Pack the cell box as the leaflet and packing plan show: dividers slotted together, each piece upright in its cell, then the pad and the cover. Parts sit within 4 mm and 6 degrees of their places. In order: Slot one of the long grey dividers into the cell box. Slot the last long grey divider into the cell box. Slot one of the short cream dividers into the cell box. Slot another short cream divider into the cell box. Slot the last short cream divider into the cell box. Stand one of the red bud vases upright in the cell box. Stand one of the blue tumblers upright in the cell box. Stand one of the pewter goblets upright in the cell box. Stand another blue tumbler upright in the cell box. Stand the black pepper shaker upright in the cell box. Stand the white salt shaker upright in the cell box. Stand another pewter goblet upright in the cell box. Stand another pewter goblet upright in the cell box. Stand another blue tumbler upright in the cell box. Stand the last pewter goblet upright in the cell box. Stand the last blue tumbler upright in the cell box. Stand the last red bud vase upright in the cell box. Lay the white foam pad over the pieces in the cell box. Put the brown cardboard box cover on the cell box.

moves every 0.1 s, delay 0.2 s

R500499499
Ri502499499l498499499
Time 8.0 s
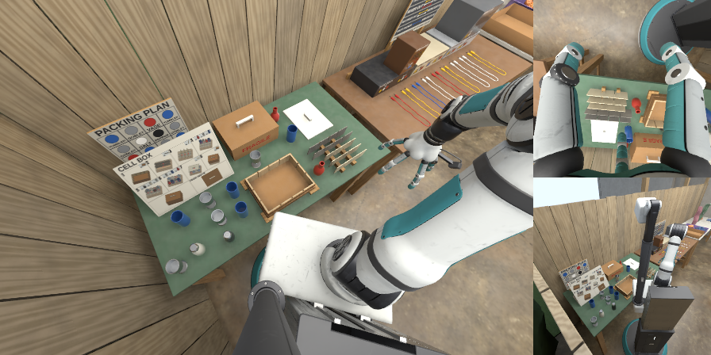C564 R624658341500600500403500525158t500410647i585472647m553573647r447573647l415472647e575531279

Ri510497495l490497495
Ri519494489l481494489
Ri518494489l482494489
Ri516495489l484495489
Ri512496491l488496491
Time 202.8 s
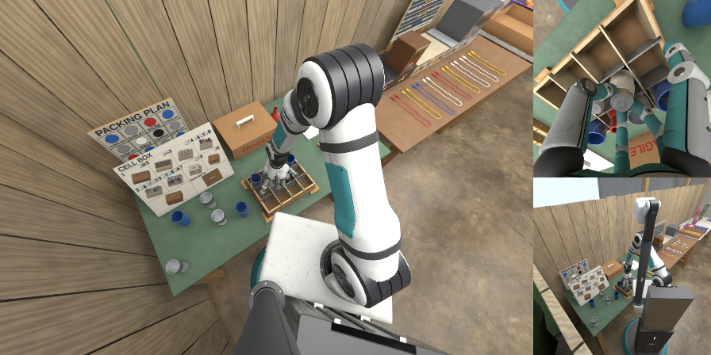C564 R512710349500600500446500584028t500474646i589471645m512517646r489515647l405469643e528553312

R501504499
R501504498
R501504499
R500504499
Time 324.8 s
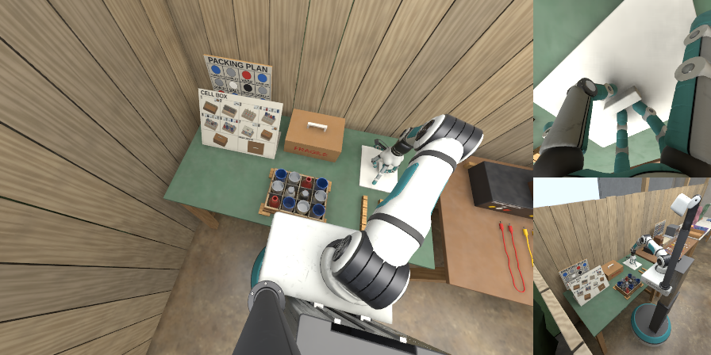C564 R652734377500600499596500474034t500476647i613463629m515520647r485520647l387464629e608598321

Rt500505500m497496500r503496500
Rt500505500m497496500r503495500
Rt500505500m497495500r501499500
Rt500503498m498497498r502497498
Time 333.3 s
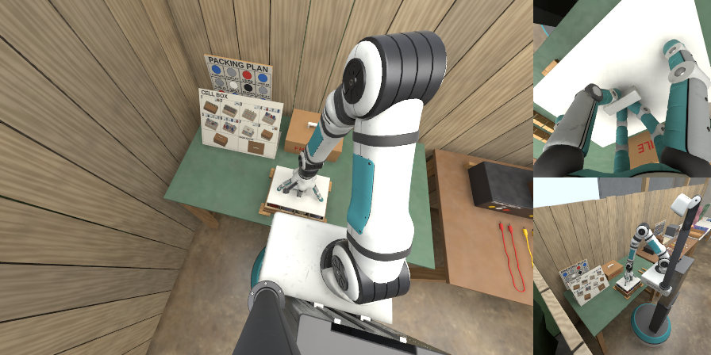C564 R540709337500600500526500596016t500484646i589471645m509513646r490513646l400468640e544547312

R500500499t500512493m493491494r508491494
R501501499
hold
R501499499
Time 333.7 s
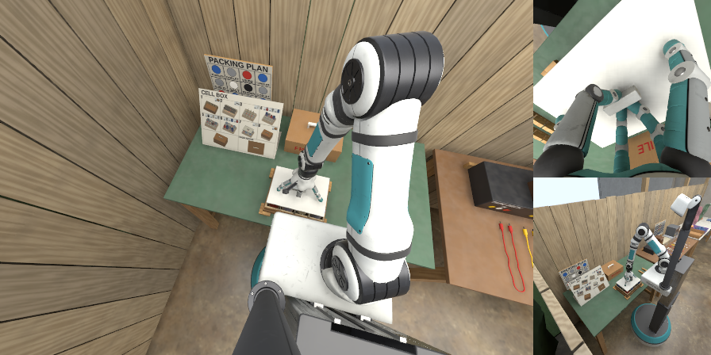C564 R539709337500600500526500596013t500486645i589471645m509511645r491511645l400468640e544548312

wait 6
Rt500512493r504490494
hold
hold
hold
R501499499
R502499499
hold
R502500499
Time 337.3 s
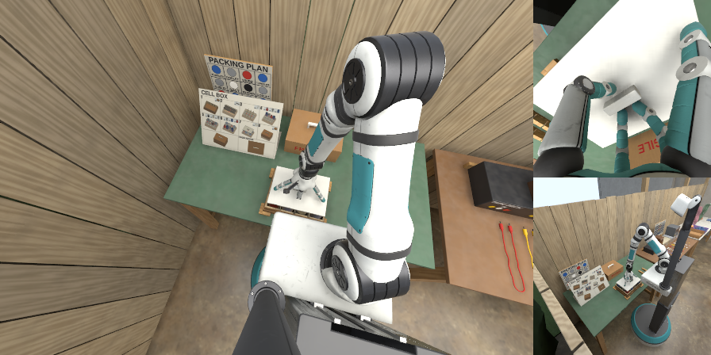C564 R540709337500600500526500596037t500471646i607466634m515521646r486520646l393465635e544548313

Rt500511496i497501503m495492497r505493497l498499498
Rt500515493i494502505m492489494r508489494l502501502
Ri494502505l506502505
R501499499t500494504i504499497m504505503r496506503l496499497
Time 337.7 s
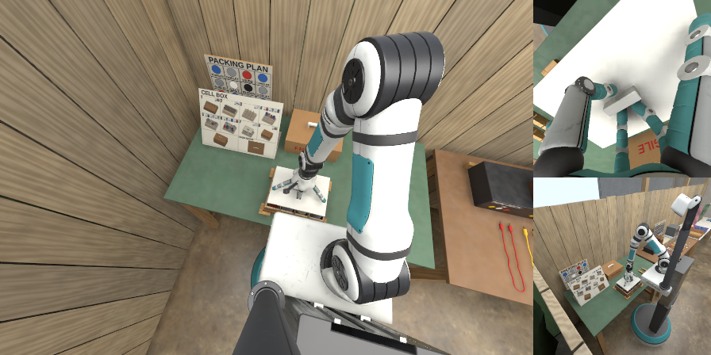C564 R540710337500600500526500596028t500477644i610464631m513517644r488517644l390464632e544548313

R501493499t500490506m507509505r493509505
R501485499t500489506m507509505r492510505
R501476501t500496502i502499498m503504502r497504502
R502472504t500501500r499500500
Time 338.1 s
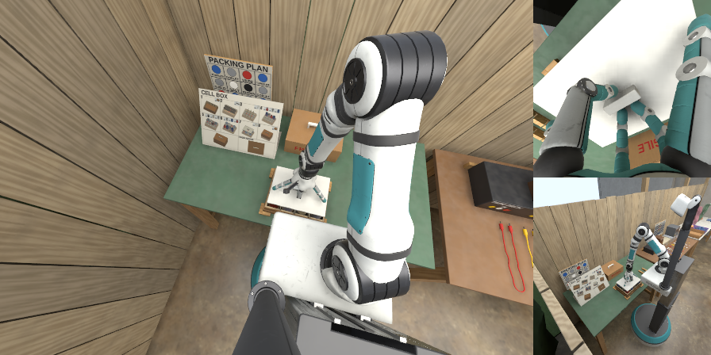C564 R540708337500600500526500596033t500475646i612464630m514520646r486520646l389464631e544548312

R507475518m499499500r501499500
R512481533
R515490543
R517497546
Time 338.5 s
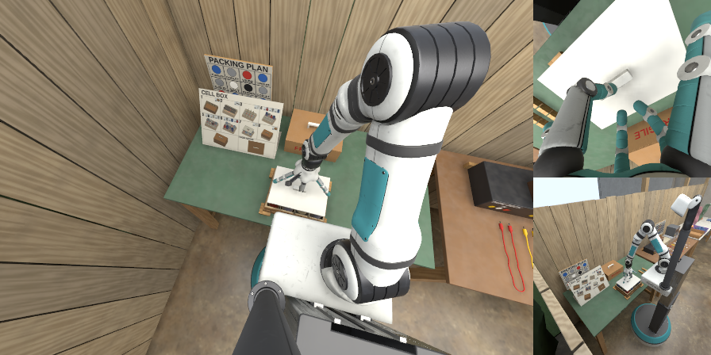C564 R542698343500600500526500596037t500474647i613463629m516522647r484522647l387463629e547541305

R517499546
R516498545
R515498545
R516498547
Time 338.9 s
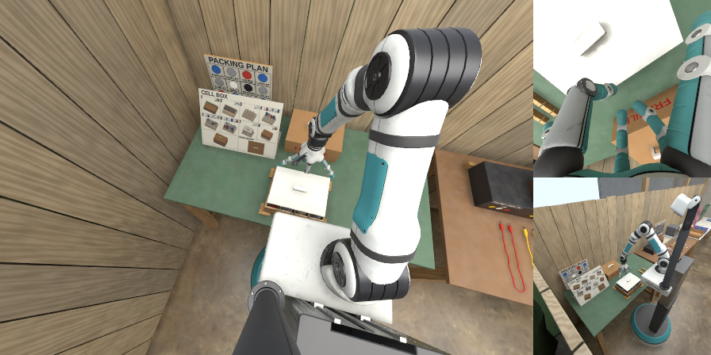C564 R549696363500600499526501596036t500474647i613463629m515521647r484522647l387463629e551545309

R516498549
R516497548
R515497546
R514498544
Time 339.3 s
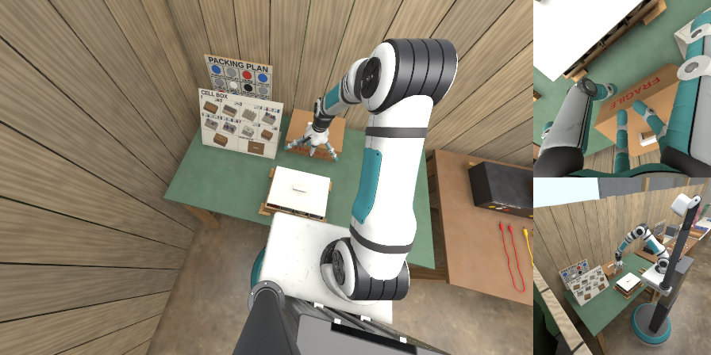C564 R555696383500600499526501596036t500474647i613463629m515521647r484522647l387463629e554553318

R514499544
R515499545501499500500
R516499545
R516499544
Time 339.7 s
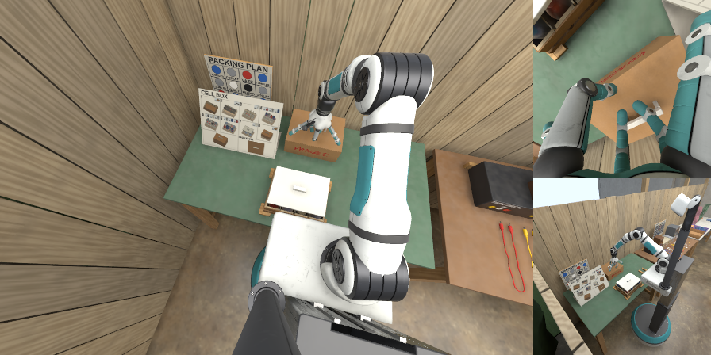C564 R561695403500600499526501597036t500474647i613463629m515521647r484522647l387463629e557563326

R513502536
R509506527
R506509514
R503509504
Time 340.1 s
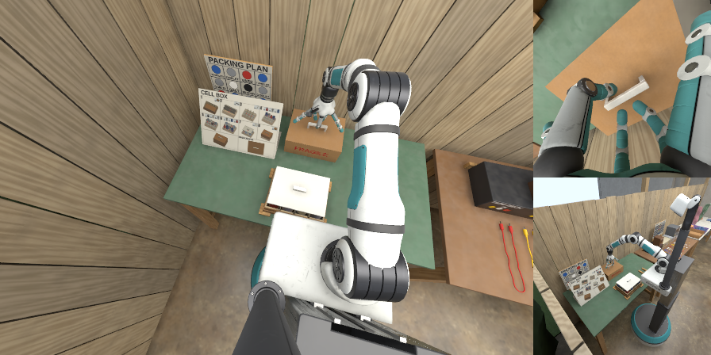C564 R567696421500600499525501597036t500474647i613463629m515521647r484522647l387463629e560578334

R501505499
R501501499
hold
hold
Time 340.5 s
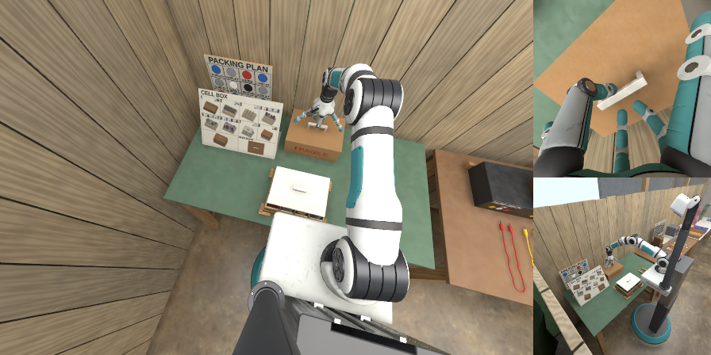C564 R568699423500600500526500597036t500474647i613463629m515521647r484522647l387463629e561584336

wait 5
R501505498
R502511497
R502513497
R502509498
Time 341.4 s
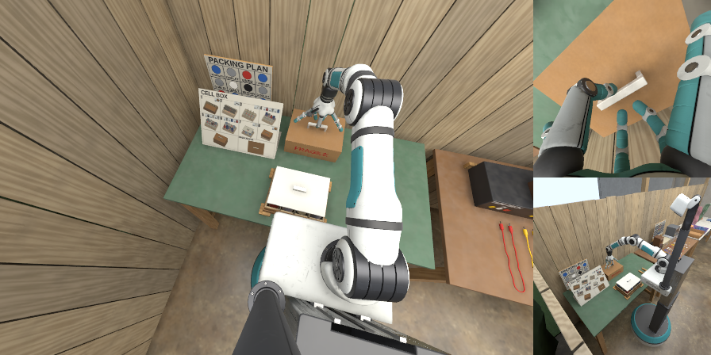C564 R568700423500600500526500597036t500474647i613463629m515521647r484522647l387463629e561584336

R501505498
hold
hold
Rt500502500m499498500r501498500
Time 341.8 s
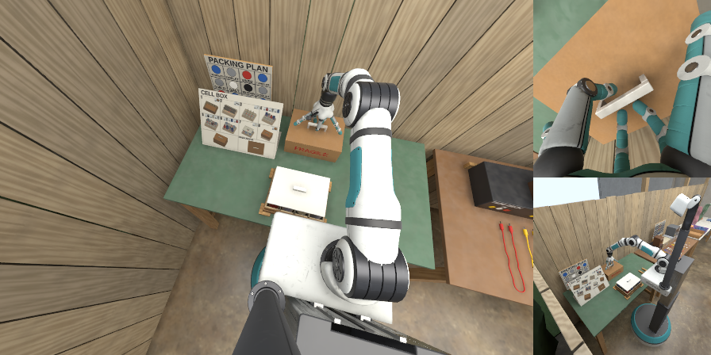C564 R569705423500600500526500597036t500474647i613463629m515521647r484522647l387463629e561587337

Rt500505500m497495500r503495500
Rt500505500
Rt500505500m496495500r504495500
Rt500505500m496495500r504495500
Rt500505500m496495500r504495500
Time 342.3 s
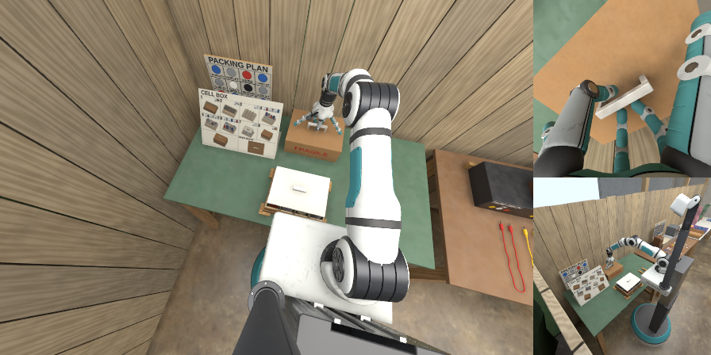C564 R569705423500600500526500597028t500478647i613463629m513518647r486518647l387463629e561587337

Rt500506499m496495499r504495499
Rt500506500m499499499r504494499
Rt500503498m497496498r503496498
Rt500509494i496501503m494491494r506492494l504501504
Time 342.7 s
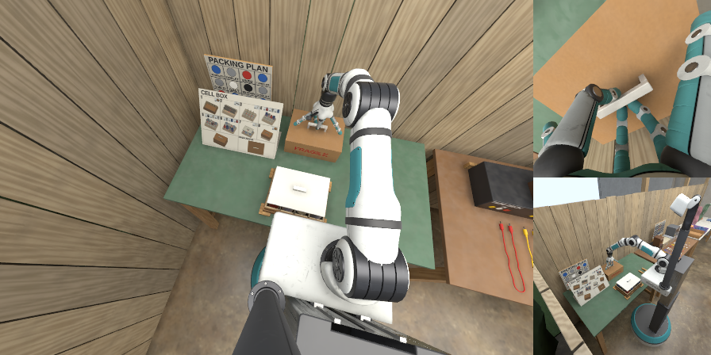C564 R569705423500600500526500597017t500484647i613463629m510513648r490514648l387463629e561587337

Rt500515490i494502505m491486491r509487491l506502505
Rt500517489i494502505m491486490r509487490l506502505
Ri494502505m492487492l506502505
Rt500517490i494502505r507488492l506502505
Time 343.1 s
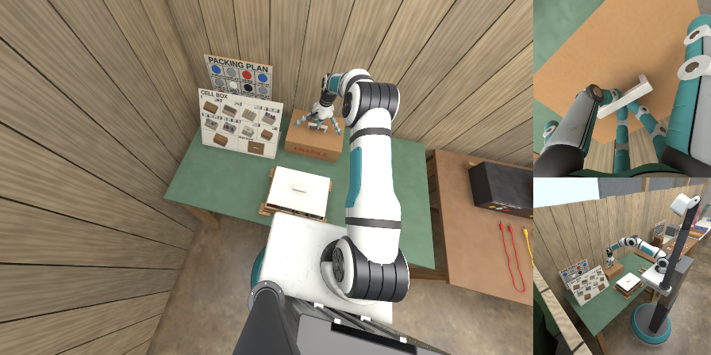C564 R569705423500600500526500597013t500485646i609464632m508512646r492512647l390464632e561587337

Ri494502505l506502505
R501498498i494502504l506502504
R501497498i494502504r507487492l505502503
Ri494502504m493487492l504501502
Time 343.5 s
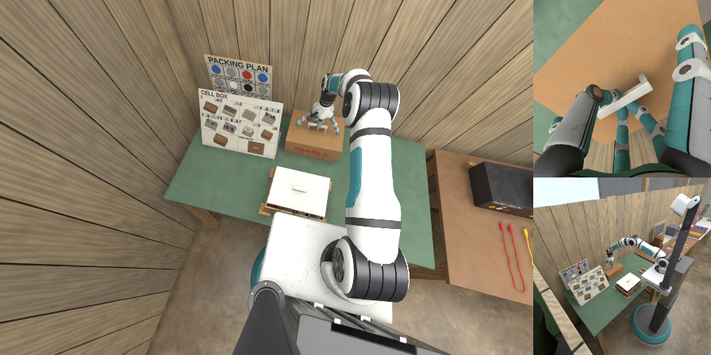C564 R569705423500600500526500597013t500485646i603467637m508512646r493512646l397466638e561587337

Ri494502504l505502503
Rr506487492l506502503
hold
Ri499500500l504501502
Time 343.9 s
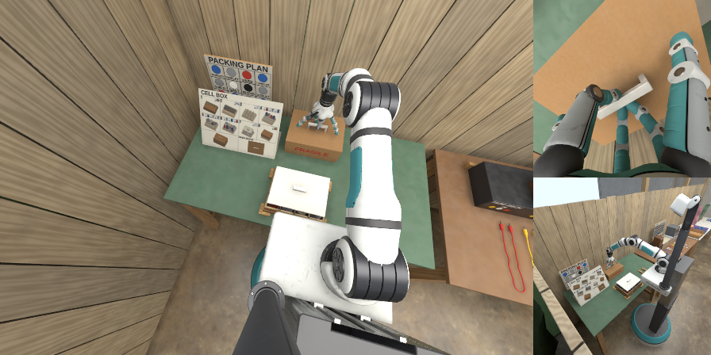C564 R569705423500600500526500597013t500485646i596469642m508512646r492512646l403468641e561586337

Rm494487492l504501502
hold
Ri498501501
hold
R500497499
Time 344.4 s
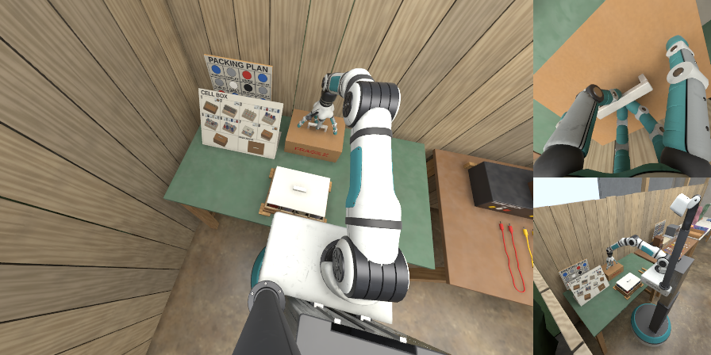C564 R569705423500600500526500597013t500485646i593470643m508511646r492511646l410471645e561586337

R500493499
R501487499i498501501r506487492
R501482498
R501476498
R501471498
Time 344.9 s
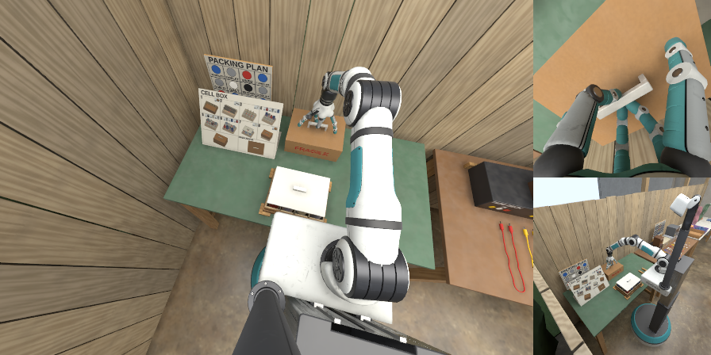C564 R569702423500600500526500597013t500485646i591471645m508511646r492511646l411471645e561585336

R501467498t500517489i499500500m495486492r505487492
R500461497
R499457496
R498455493
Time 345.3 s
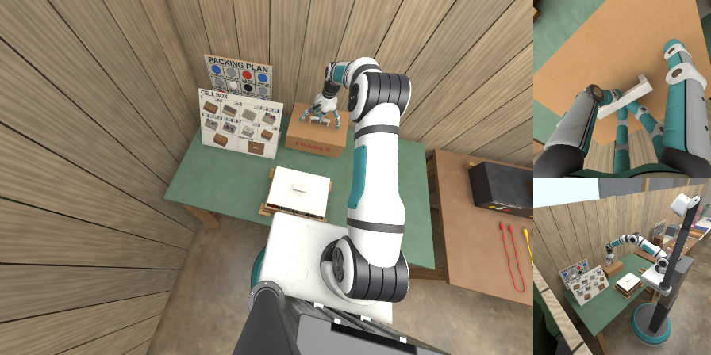C564 R569691423500600500526500597013t500485646i589471645m508511646r492511646l411471645e561578334

R497460486
R494470475
R490481466
R487491461
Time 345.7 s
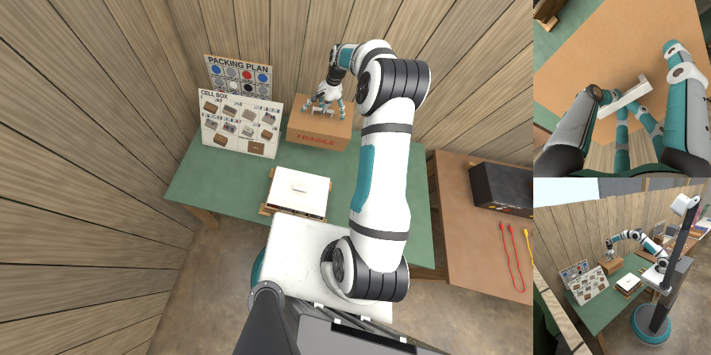C564 R568673420500600500525500597013t500485646i589471645m508511646r492511646l411471645e560566327

R486497459
R487499458
R488499457
R488500458m496486492r504486492
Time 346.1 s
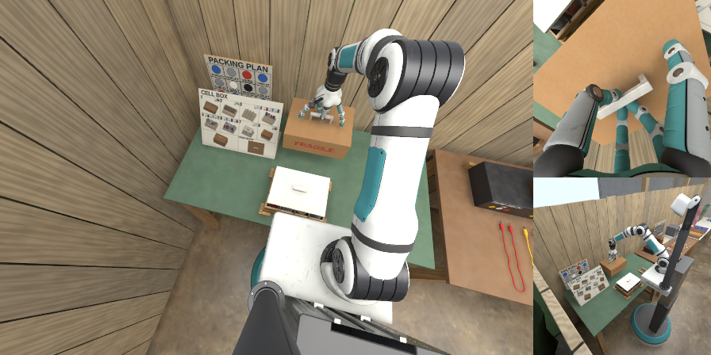C564 R561669402500600501526499597013t500485646i589471645m508511646r492511646l411471645e557549314

R488500459499500500500
R488500458
R488499456
R487498455
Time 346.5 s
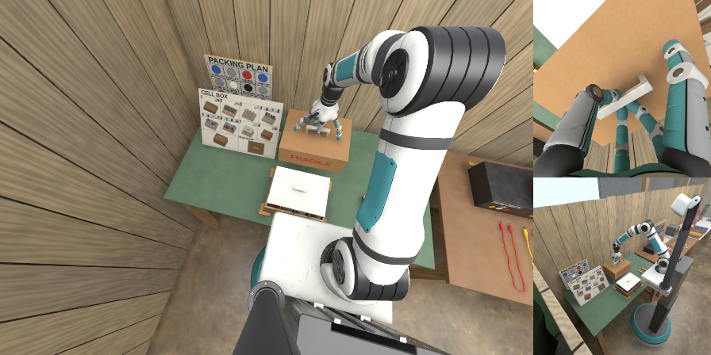C564 R556669387500600500525500597012t500485646i589471645m508511646r492511646l411471645e555543307

R486498455
R487498457
R487498458
R488499458
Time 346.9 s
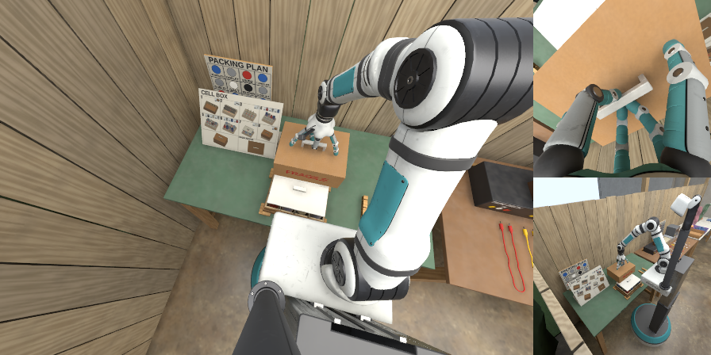C564 R550669368500600500526500597012t500485646i589471645m508511646r492511646l411471645e553535295

R488499458
R488498460m497486492r503486492
R489499464
R492503471
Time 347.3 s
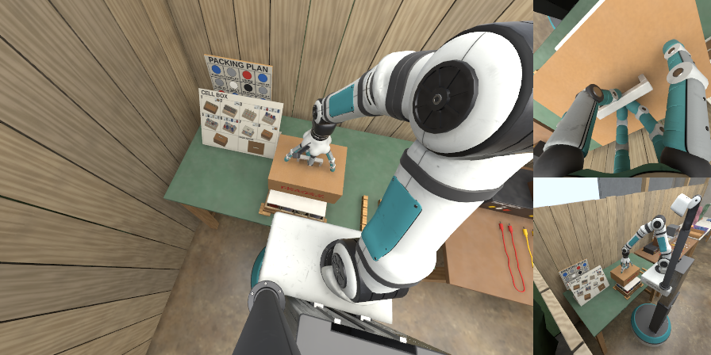C564 R545669351500600500526500597012t500485646i589471645m508511646r492511646l411471645e551530283

R495508479
R498513488
R499513495t500518489m498486493r503487493
R500510498
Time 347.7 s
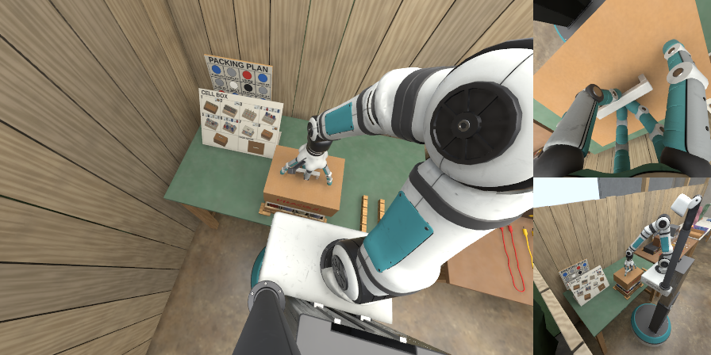C564 R541671339500600500526500597012t500485646i589471645m508511646r492511646l411471645e550528277

R500505498
hold
hold
R501499499
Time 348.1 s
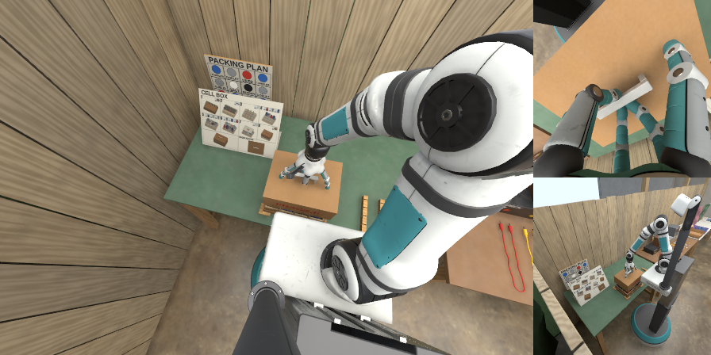C564 R540676337500600500525500597012t500485646i589471645m508511646r492511646l411471645e550529280

hold
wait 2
R501500499
hold
Rm498486493r502486493
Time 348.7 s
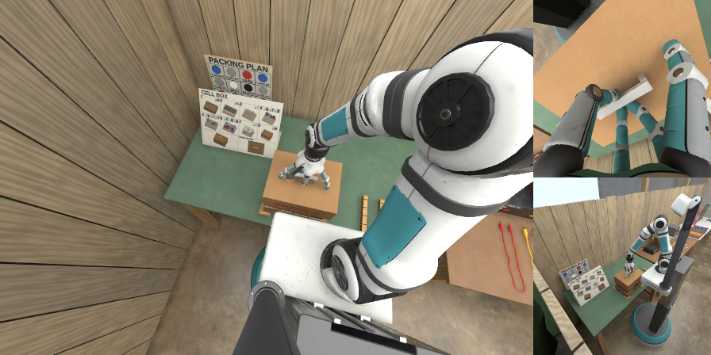C564 R540676337500600500525500597012t500485646i589471645m508511646r492511646l411471645e550529280

hold
hold
hold
hold
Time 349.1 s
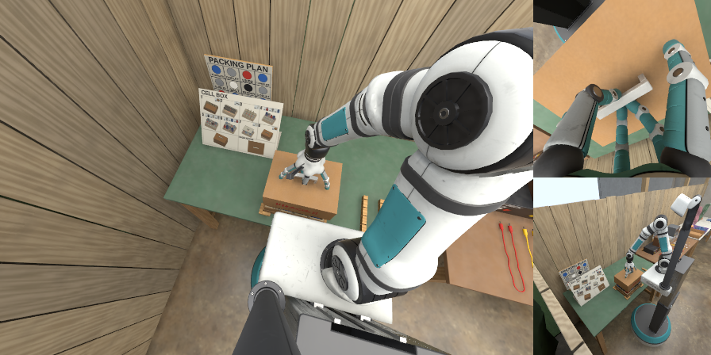C564 R540676337500600500525500597012t500485646i589471645m508511646r492511646l411471645e549529281

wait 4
R501500499
R501501499t500519488m499486493r501486493
R502502499500500501500
R502502499
R502503499
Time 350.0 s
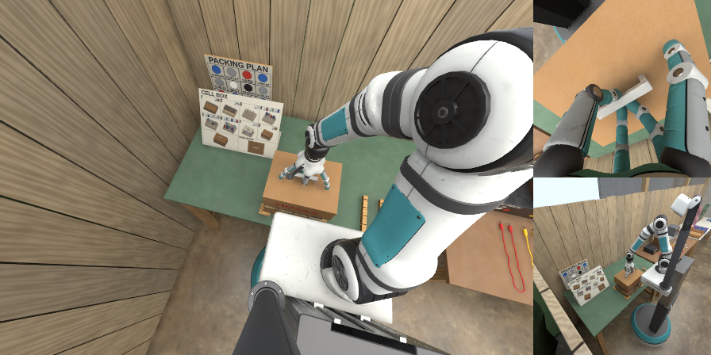C564 R540677337500600500525500597012t500485646i589471645m508511646r492511646l411471645e549529281

R501504498
R500505499
R500505499
R501504499
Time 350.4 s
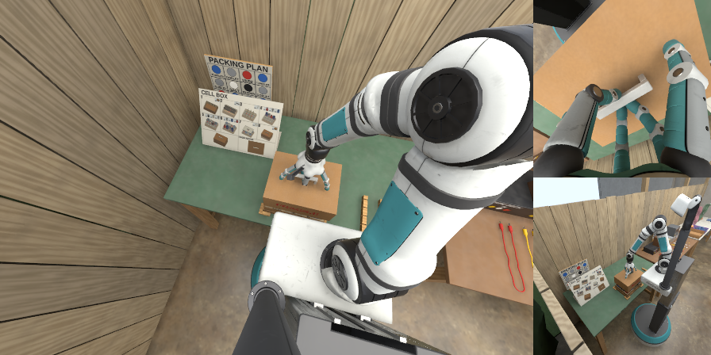C564 R540678337499600500525501597012t500485646i589471645m508511646r492511646l411471645e549530283

R501503499
R501503499
R501504499
R501505499
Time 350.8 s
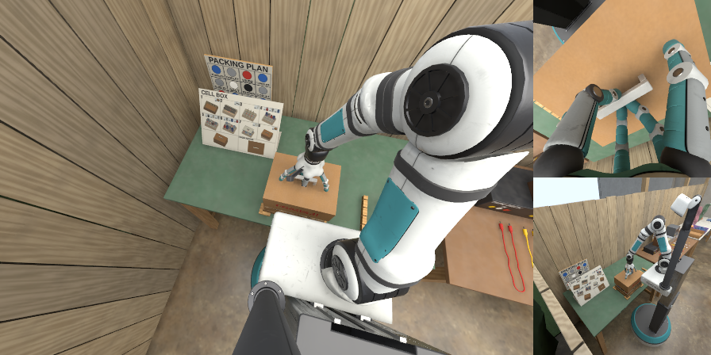C564 R540681337499600499525501597012t500485646i589471645m508511646r492511646l411471645e549531285

R500505499
R500504499
R501504499
R501504499
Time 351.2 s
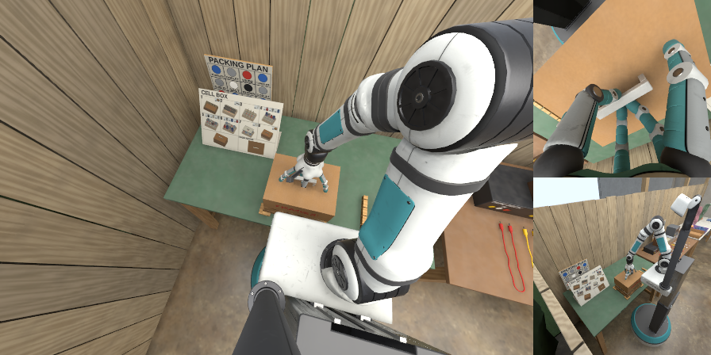C564 R540683337499600499525501597012t500485646i589471645m508511646r492511646l411471645e549532288

R501505499
R500505499m500486494r501487494
R501504499
R501504499
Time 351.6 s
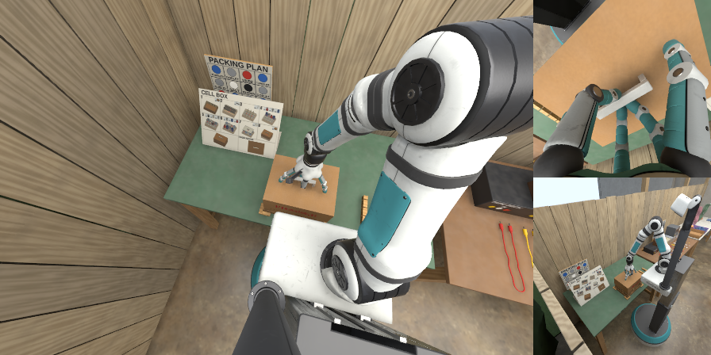C564 R540686337499600499525501597012t500485646i589471645m508511646r492511646l411471645e548533290

R501504499
R500503499
R500502499
R501501498
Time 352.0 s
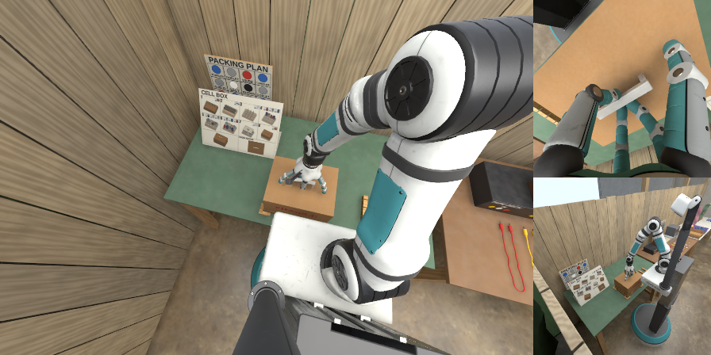C564 R540688337499600499525501597013t500485646i589471645m509511647r492511646l411471645e548534293

R501500498
R501500499
hold
hold
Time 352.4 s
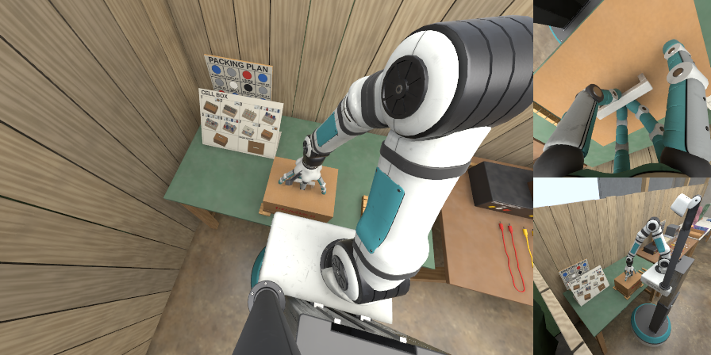C564 R540689337499600499525501597013t500485646i589471645m509511647r492511646l411471645e548534294

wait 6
R501498498500501500500t500520487r500486493
R500498498501501500500
R500498499501501500500
hold
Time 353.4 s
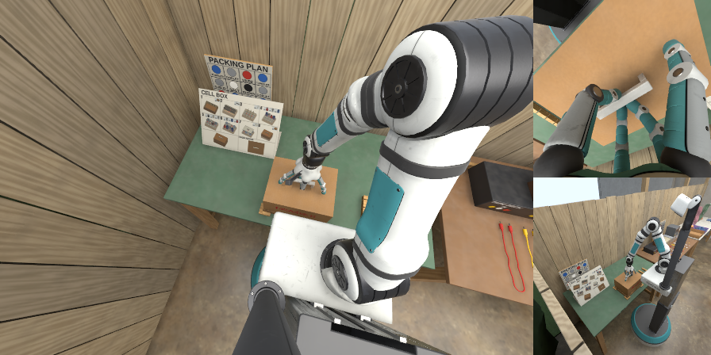C564 R540689337499600499526501597013t500485646i589471645m509511647r492511646l411471645e548535294

hold
R501500498
hold
R501500499
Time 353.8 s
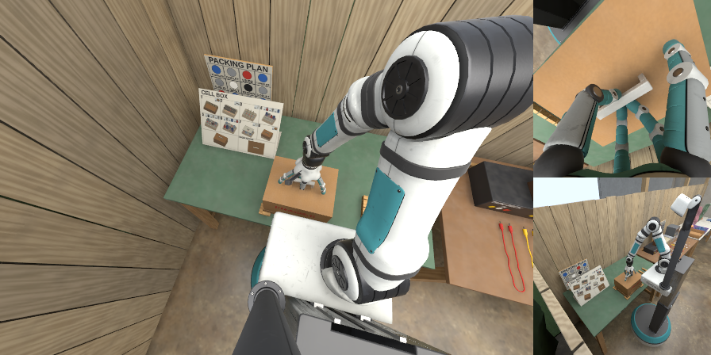C564 R540689337500600500527500596013t500485646i589471645m509511647r491511646l411471645e548534293

R502500499
R501500499
R501500499
R501500499
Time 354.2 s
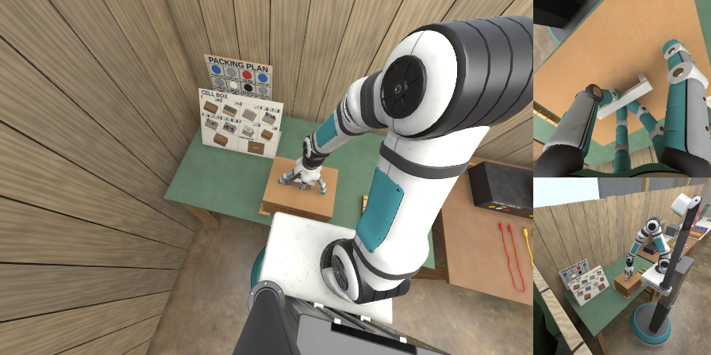C564 R540689337500600500527500596013t500485646i589471645m509511647r491511646l411471645e548535294

R501500499
R501501499
R500502499
R500502499r500487494
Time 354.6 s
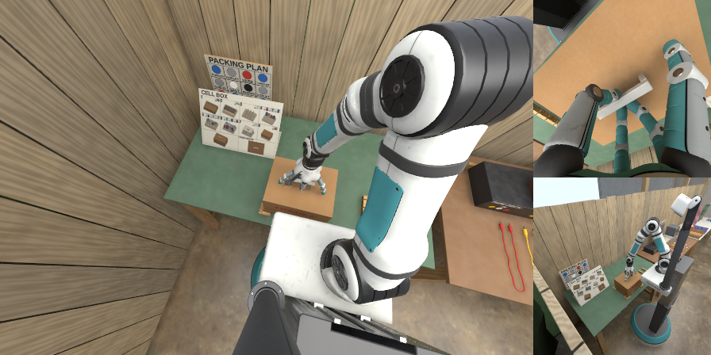C564 R540690337500600500527500596013t500485646i589471645m509511647r491511646l411471645e547535294

R500502499
R501503498
R501504498
R501504499
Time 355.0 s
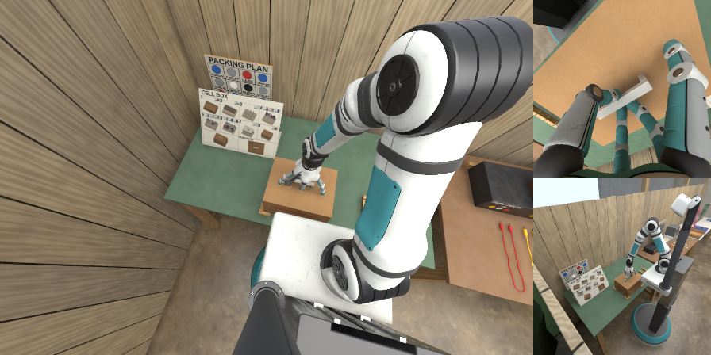C564 R540691337500600500527500596013t500485646i589471645m509511647r491511646l411471645e547536296

R501504499
R501504499
R501504499
R501504499
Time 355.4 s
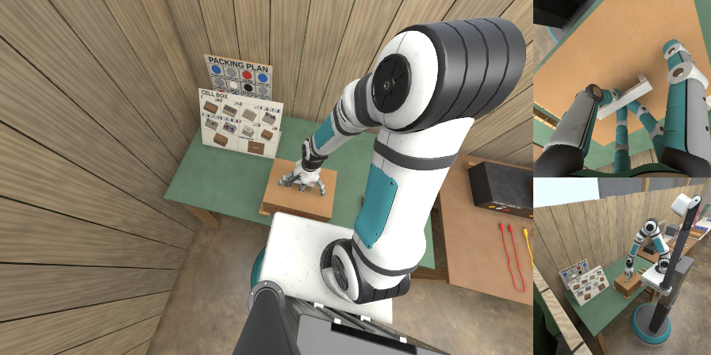C564 R540694337500600500527500596013t500485646i589471645m509511647r491511646l411471645e547537298

R501505499
R501504499
R501503499
R501502499
